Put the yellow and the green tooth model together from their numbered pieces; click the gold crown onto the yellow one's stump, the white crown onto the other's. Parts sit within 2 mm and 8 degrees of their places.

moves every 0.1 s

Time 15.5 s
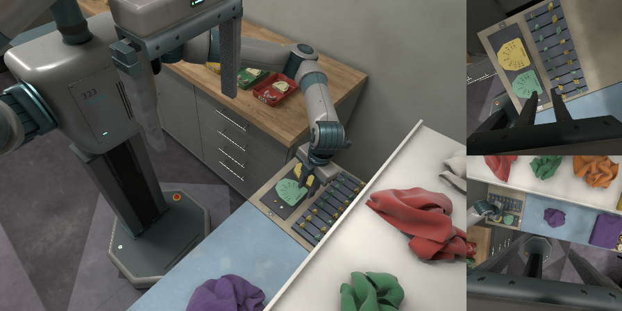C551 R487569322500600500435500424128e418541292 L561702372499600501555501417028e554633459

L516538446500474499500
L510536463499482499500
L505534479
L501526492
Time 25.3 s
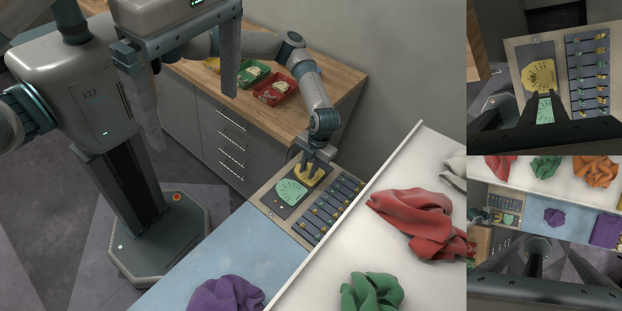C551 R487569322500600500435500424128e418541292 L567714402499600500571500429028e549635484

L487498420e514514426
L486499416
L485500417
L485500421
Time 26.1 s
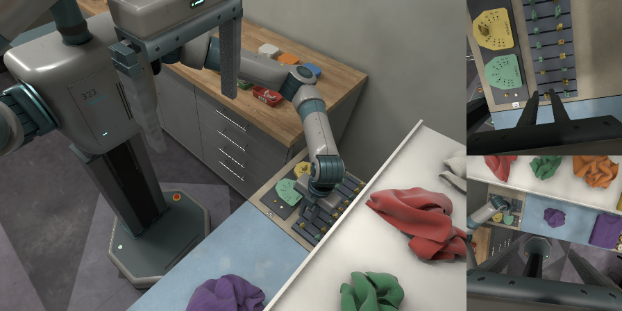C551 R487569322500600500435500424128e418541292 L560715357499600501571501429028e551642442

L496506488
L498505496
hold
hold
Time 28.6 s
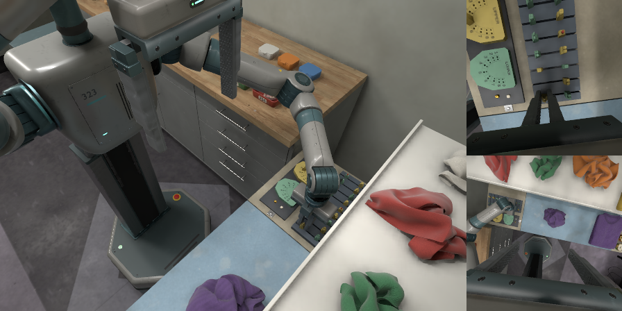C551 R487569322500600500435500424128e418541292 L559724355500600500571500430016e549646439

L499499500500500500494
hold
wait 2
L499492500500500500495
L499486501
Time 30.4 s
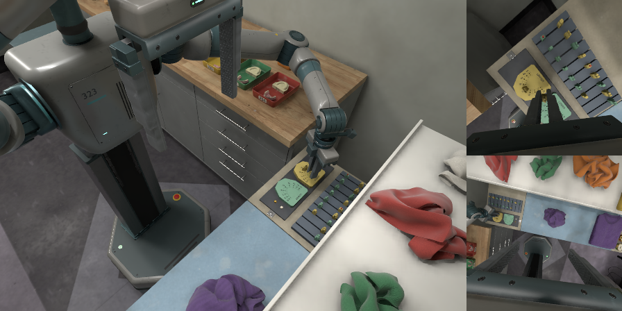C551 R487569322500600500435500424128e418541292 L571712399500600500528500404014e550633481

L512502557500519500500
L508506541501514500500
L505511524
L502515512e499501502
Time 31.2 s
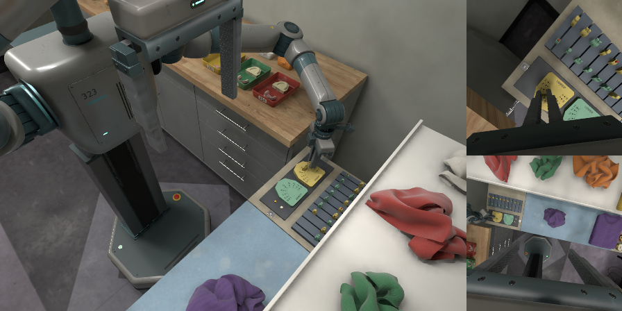C551 R487569322500600500435500424128e418541292 L576718415500600501509501400014e546631493

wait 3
L498499500
L497499500
L496499500
L497500500
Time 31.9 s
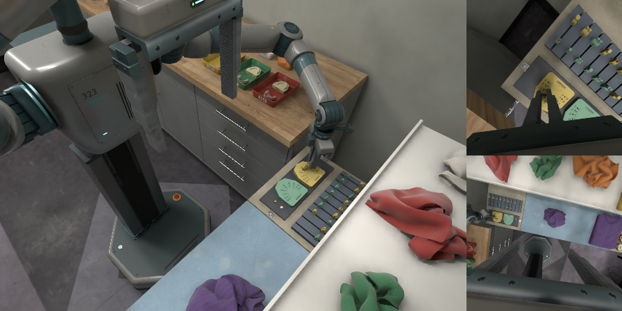C551 R487569322500600500435500424128e418541292 L575719415500600501509500400014e546631493

L497502500
L498504500
L498505500
L499506500
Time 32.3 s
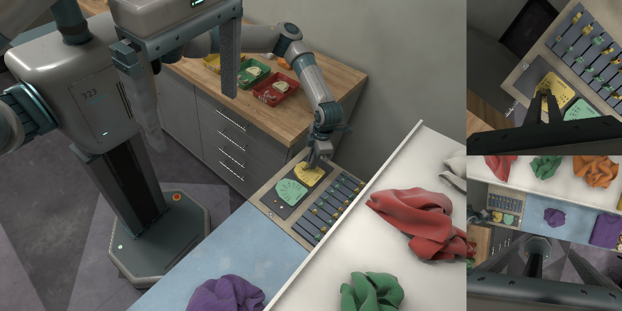C551 R487569322500600500435500424128e418541292 L575720415500600501509501400014e546632492

L499506499
L499506500
L499505500
hold
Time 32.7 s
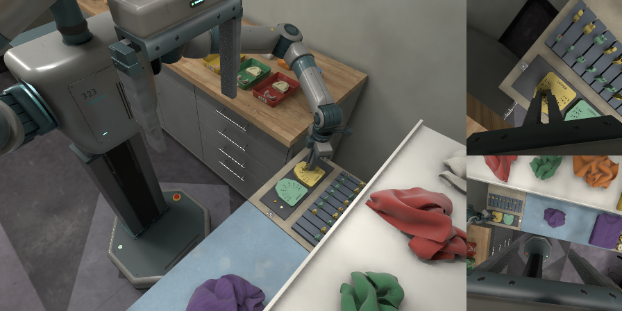C551 R487569322500600500435500424128e418541292 L575722415500600500509500400014e546633492

hold
hold
L499500500500500500515
hold
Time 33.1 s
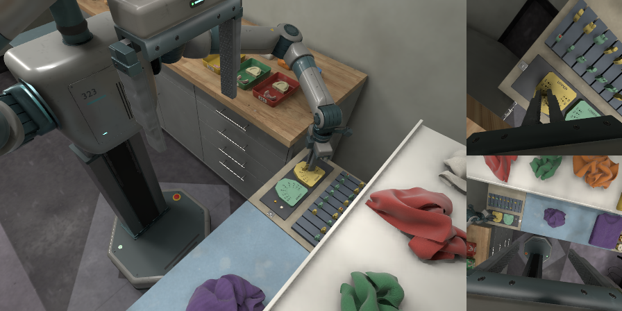C551 R487569322500600500435500424128e418541292 L575722415500600500509500400029e546633492

hold
hold
L498497500
L498492500
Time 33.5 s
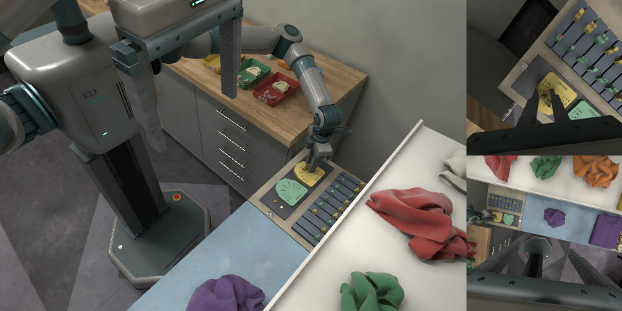C551 R487569322500600500435500424128e418541292 L575723415500600500509500400029e546633492

L499486500
L499479498
L499475493499498500500
L499478481499495499500
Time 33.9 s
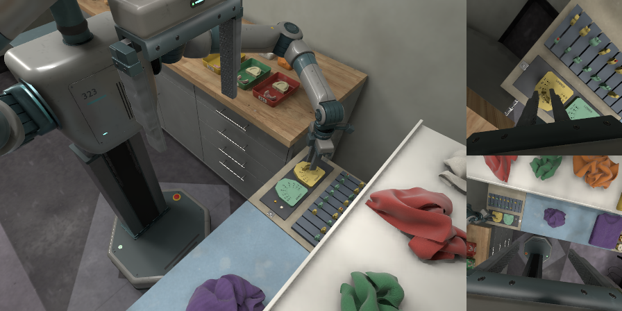C551 R487569322500600500435500424128e418541292 L575717414500600500510500401029e546631492

L500484467499490499500
L500491448498484498500
L500496433498479498500e516513444
L501498420497475498500
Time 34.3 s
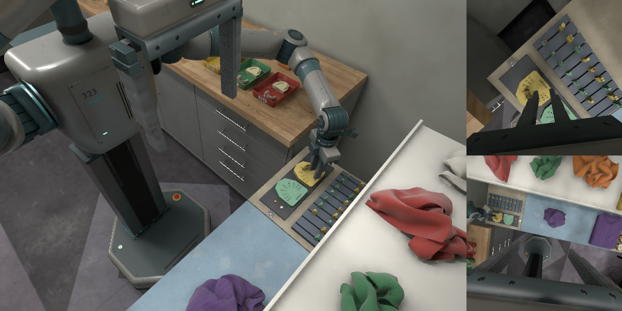C551 R487569322500600500435500424128e418541292 L575714399501600498526498404029e549633483

L501498411496473497500
L501498409496472497500
L501497409496472497500
L501497415496473498500
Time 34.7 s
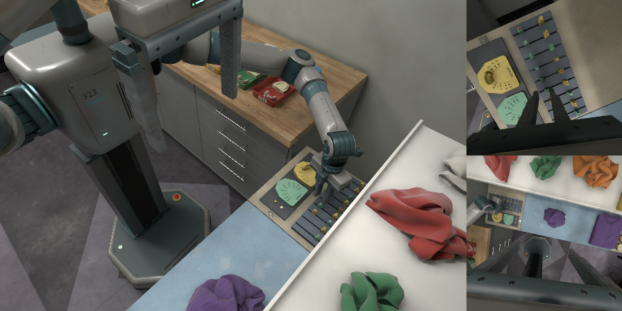C551 R487569322500600500435500424128e418541292 L576714372504600496553494415029e552638460

L500498424496476498500e499508429
L499501440496481498500
L499503456497487498500
L499505474498492499500
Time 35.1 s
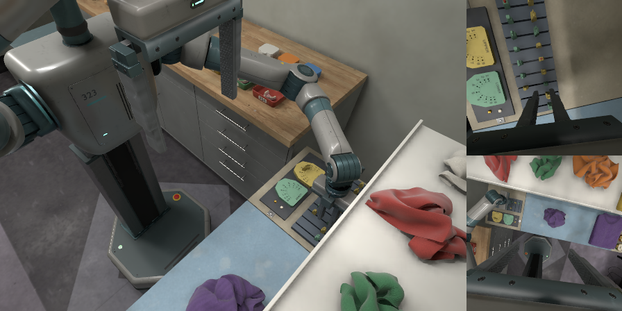C551 R487569322500600500435500424128e418541292 L576715353507600494569491428029e552640442

L499505487
L500504496
hold
hold
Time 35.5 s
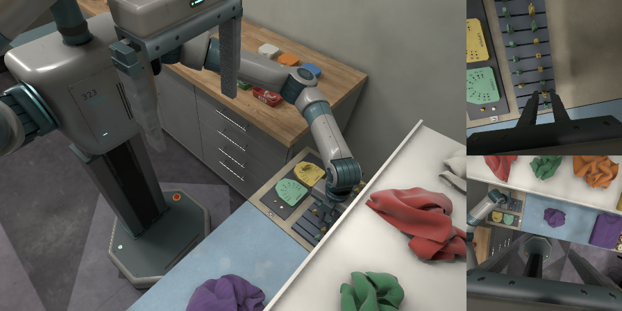C551 R487569322500600500435500424128e418541292 L576716351507600493570490430029e551642438

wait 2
L499505500
L499512499
L499517499
L500518498500500500496
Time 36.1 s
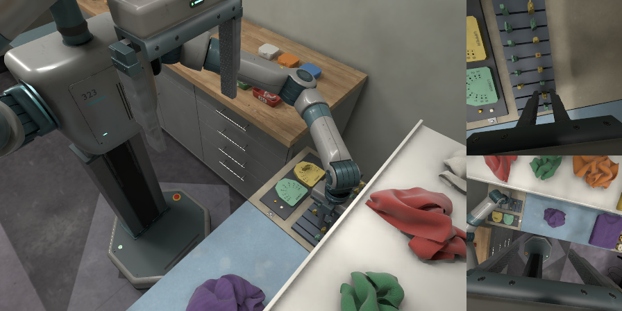C551 R487569322500600500435500424128e418541292 L576718351507600493570490430029e550643438

L500514499
L499509499
L499504500
hold
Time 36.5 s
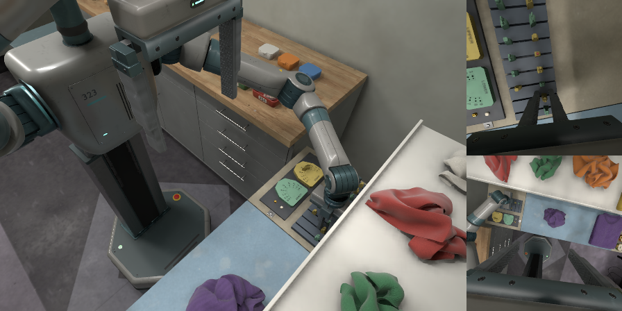C551 R487569322500600500435500424128e418541292 L576723350507600493570490430025e550645437

hold
L499499500500500499495
hold
L499499500500500500494
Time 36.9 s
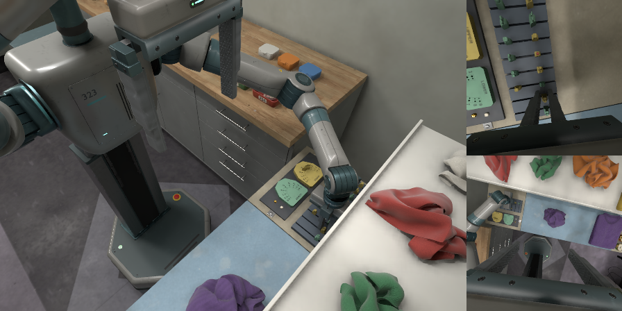C551 R487569322500600500435500424128e418541292 L576723350507599493570490430020e550645437

hold
L499499501500500500495
hold
L499499500500500500495
hold
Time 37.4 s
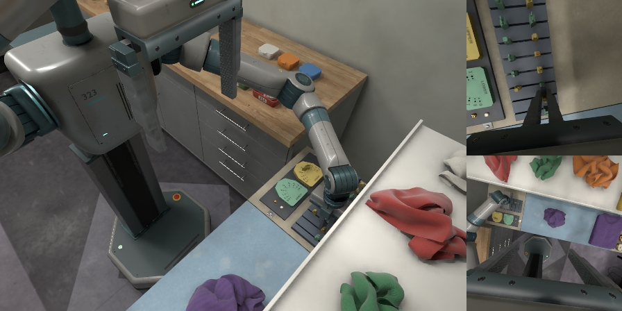C551 R487569322500600500435500424128e418541292 L576723350507600493570490430014e550645437

L499499500500500500500
hold
hold
L499493500
L499486501
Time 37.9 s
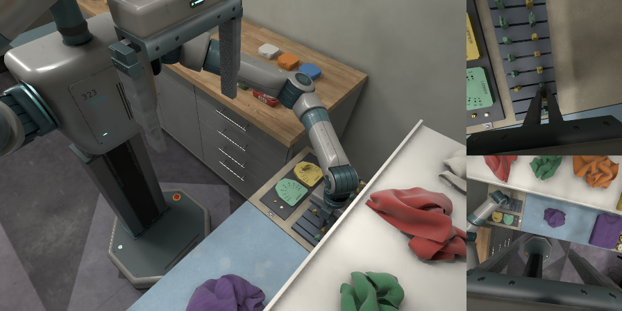C551 R487569322500600500435500424128e418541292 L576723350507600493570490430013e550645437

L499476502500501500500
L498470507500503500500
L498469519501509500500
L499474534502516500500e508481529
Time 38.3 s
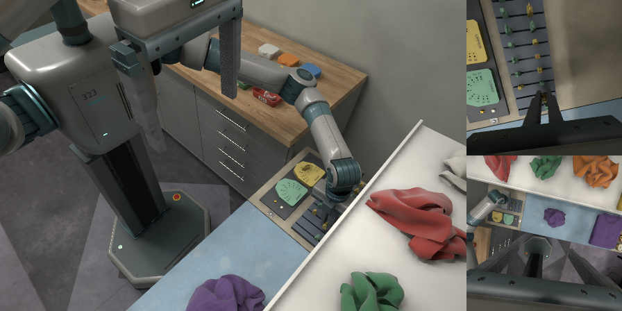C551 R487569322500600500435500424128e418541292 L576716352507599493568490428013e551642440

L500482551503526500500e507483544
L502489567504533501500
L501495580505540501500
L501498588506543502500
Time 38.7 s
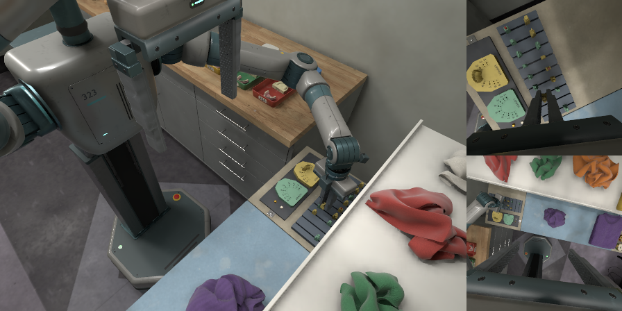C551 R487569322500600500435500424128e418541292 L577712366506600494548492413013e553637456

L500499590506545502500
L500499589505545502500
L500499583504542502500
L500500574504538502500e487483554
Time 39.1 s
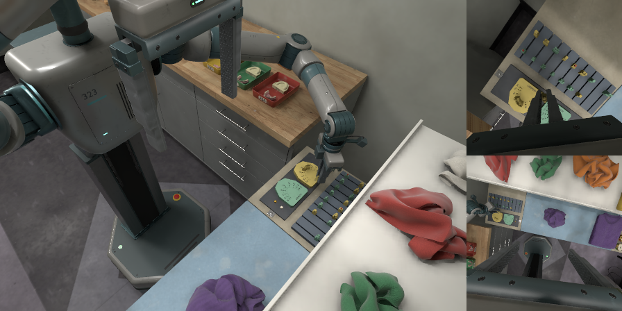C551 R487569322500600500435500424128e418541292 L578712397502600497498498400013e551632479

L500503559503530502500
L500506543502522501500
L499512526501513501500
L499516513
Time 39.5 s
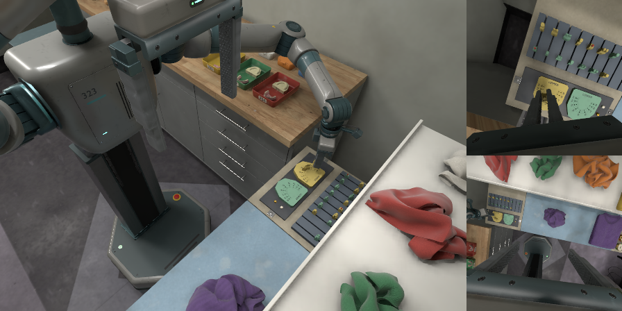C551 R487569322500600500435500424128e418541291 L579713412500600499470500404013e547629490

L499516505501503500500
L499513501
L499508500
hold
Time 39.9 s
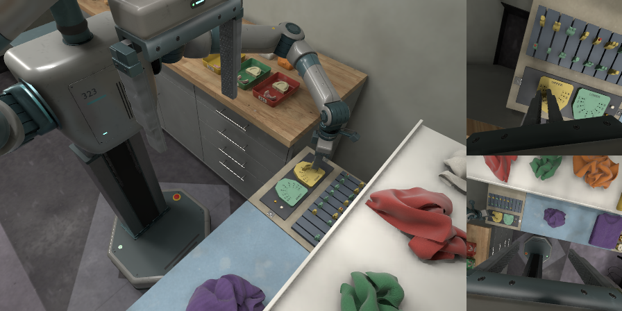C551 R487569322500600500435500424128e418541291 L579718414500600500468500405013e547631490

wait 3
L498499500
hold
L497499501
L497499501
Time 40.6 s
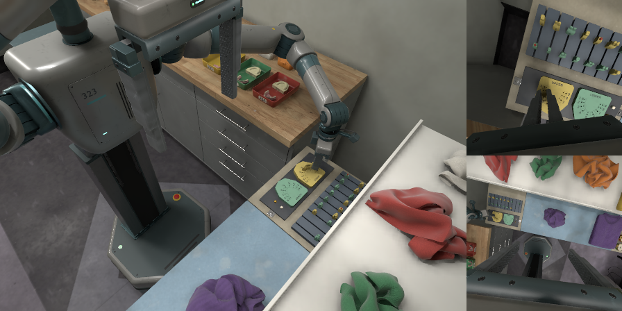C551 R487569322500600500435500424128e418541292 L579719414500600500468500405013e547631490

L497500501
L498502500
L498504500
L499506500
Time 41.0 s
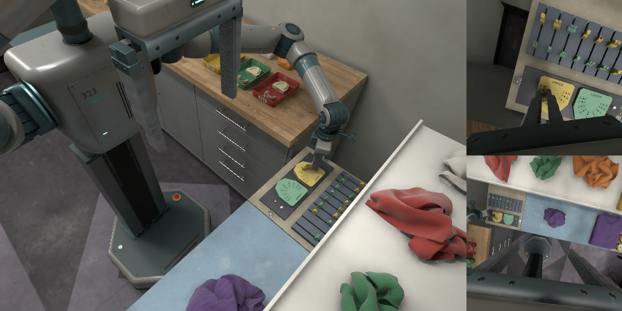C551 R487569322500600500435500424128e418541292 L578719414500600500468500405013e547631490

L499506500
L499507500
L499507500
hold
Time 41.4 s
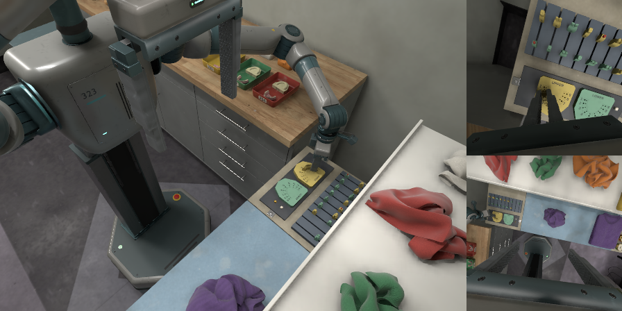C551 R487569322500600500435500424128e418541292 L578722414500600500468500405013e547632490

hold
hold
L499499500
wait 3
L499499500500500500515
hold
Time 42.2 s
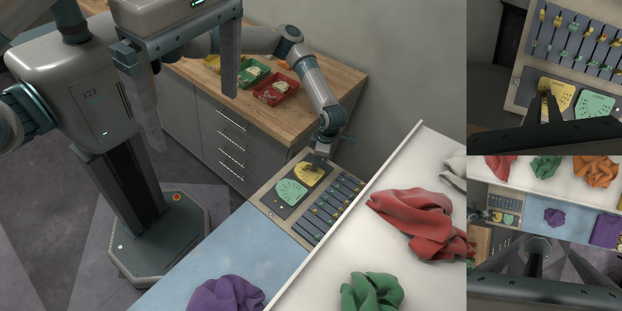C551 R487569322500600500435500424128e418541292 L578722414500600500468500405013e547632490

hold
hold
hold
hold
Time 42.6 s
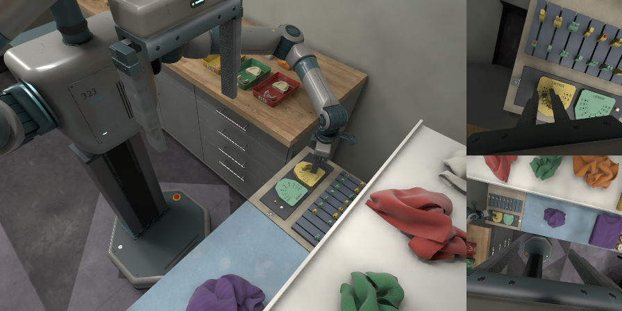C551 R487569322500600500435500424128e418541292 L578722414500600500468500405028e547632490

L498497500
L499492500
L500486500500499499500
L503479499499497499500
L511477496499491499500
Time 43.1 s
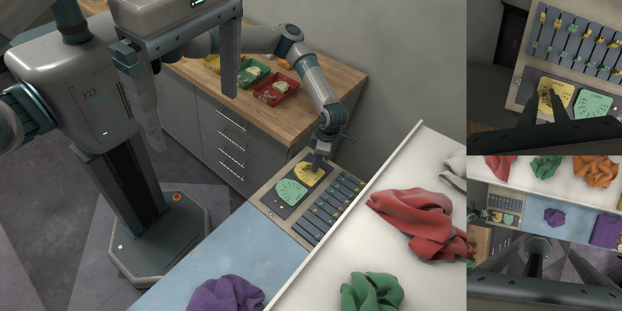C551 R487569322500600500435500424128e418541292 L579719414500600500469500405028e547631490

L527480489498478499500
L545486481497464499500
L564492473496450498500
L576495468495442498500e515509444
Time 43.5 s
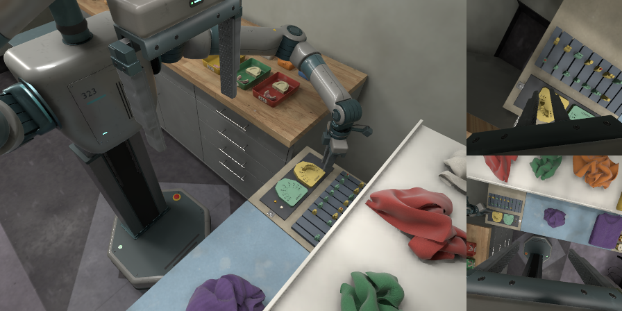C551 R487569322500600500435500424128e418541292 L590714409501600498498498400028e549631485

L581498466494439498500e515509435
L576499468494442498500
L562501473495451498500
L544503480496464498500
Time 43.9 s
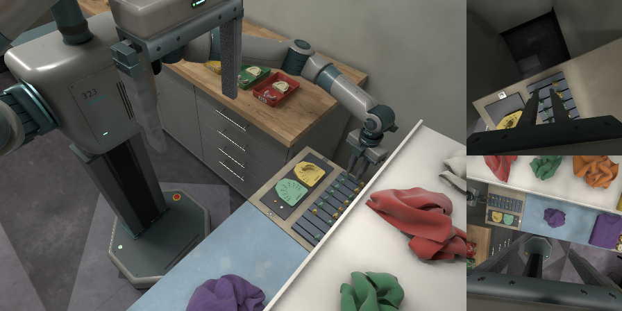C551 R487569322500600500435500424128e418541292 L613715399504600494556493417028e553634465

L526504488498478498500
L512505495
hold
hold
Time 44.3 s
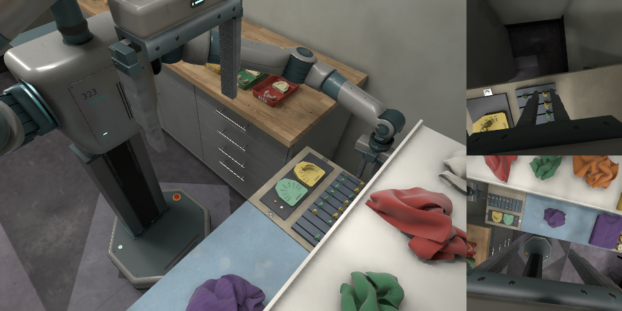C551 R487569322500600500435500424128e417541292 L620716396506600493570491429028e553635458

L499500500
hold
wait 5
L497498501
hold
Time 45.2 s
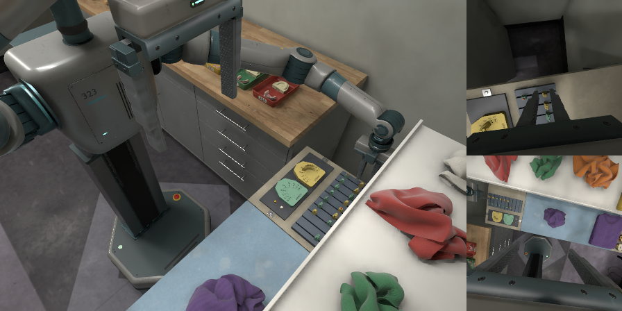C551 R487569322500600500435500424128e418541292 L620717396507600493571490430028e553635458

hold
L498498500
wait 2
L500505499
L500511498
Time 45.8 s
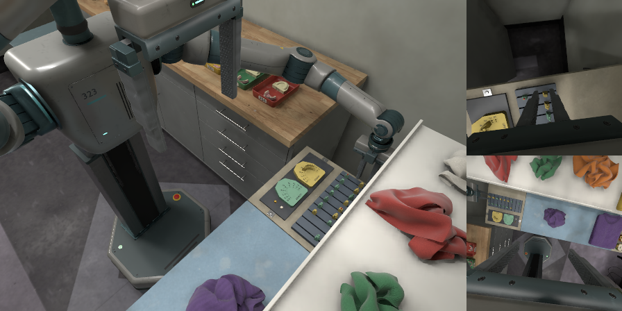C551 R487569322500600500435500424128e418541292 L620717396507600493571490430028e553636458

L500517498
L501517498500500499496
L500513498
L500508499
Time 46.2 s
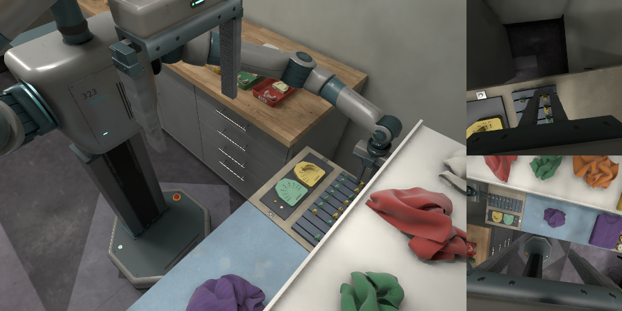C551 R487569322500600500435500424128e418541292 L621722395507600493570490430024e553638456

hold
hold
hold
L498499500500500500496
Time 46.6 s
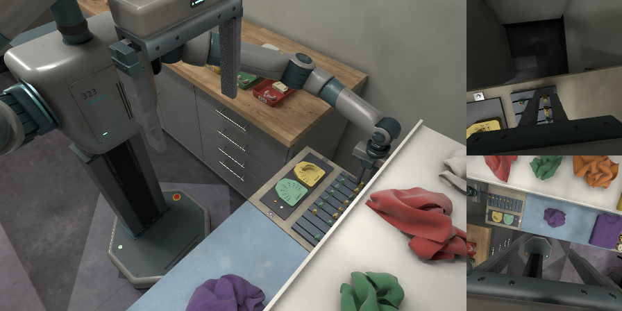C551 R487569322500600500435500424128e418541292 L621723395507599493570490430024e552639455

hold
hold
hold
L498498500500500500494
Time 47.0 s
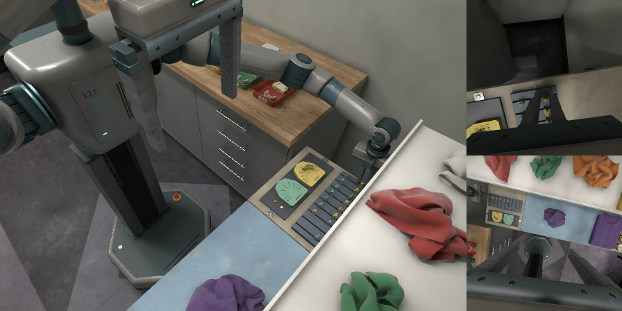C551 R487569322500600500435500424128e418541292 L621724395507600493570490430015e552639455

hold
L499498500500500500495
hold
hold
hold
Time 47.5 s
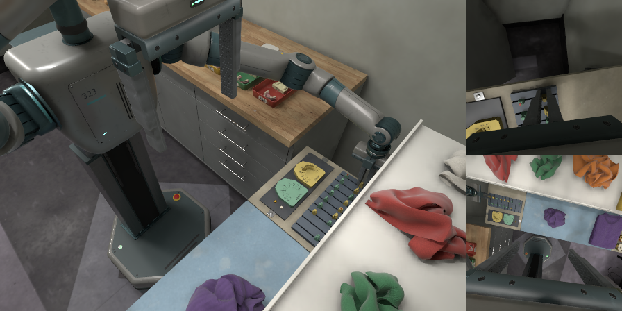C551 R487569322500600500435500424128e418541292 L621723395507600493570490430013e552639455

L498493500500500500495
L498486500
L496476501500502499500
L493469503500506500500
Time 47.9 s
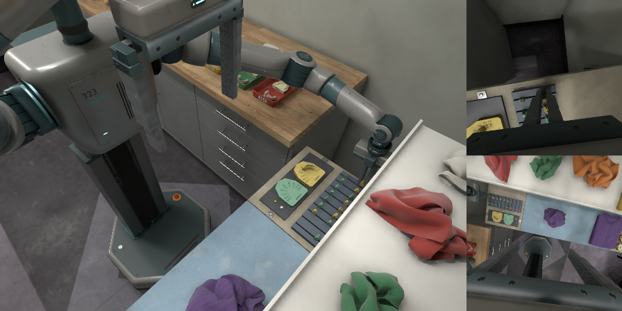C551 R487569322500600500435500424128e418541292 L621720395507599493570490429013e553638456

L483468507502516500500e502485519
L471472511503527500500e501485528
L456481517505541500500e498487538
L444490522506552500500e495489545
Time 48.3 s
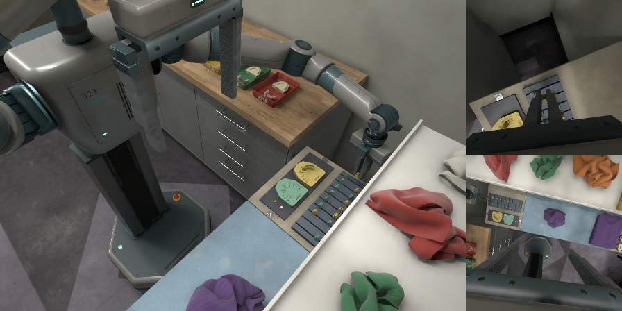C551 R487569322500600500435500424128e417541292 L613712399507600494547492412013e553633465

L436495525506561501500
L432498526506565502500
L433499526506564503500
L438501524505560504500
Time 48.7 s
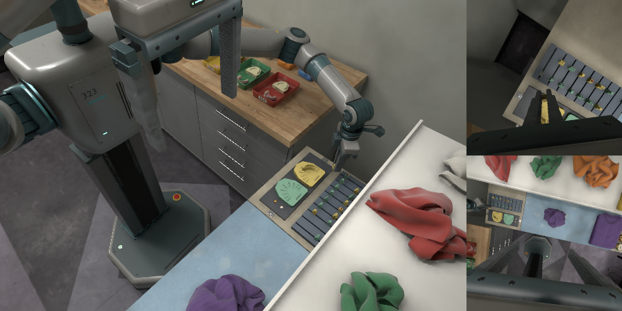C551 R487569322500600500435500424128e418541292 L596711406504600497491497400013e550630481

L450504520504549504500
L462507515503537503500
L476512509502522502500
L487515505
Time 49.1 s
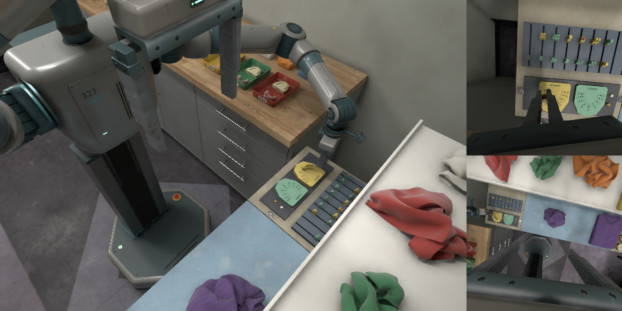C551 R487569322500600500435500424128e418541292 L582714411500600500447500415013e548630488

L494516502
L497513500
L498509500500501500500
hold
